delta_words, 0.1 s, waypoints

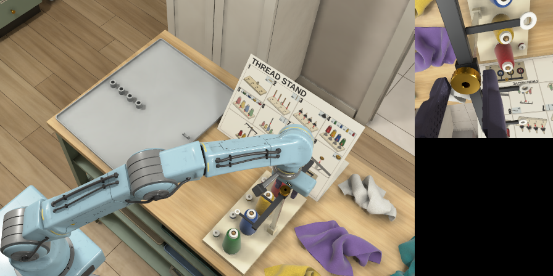R 215 1164 601, -2 100 -1, -79 -1 61, 35. Base. Camera 1464, 2 84 54, 100 -2 0

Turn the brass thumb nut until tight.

R left 5 down 1 near 9 ccw 36 B500500500
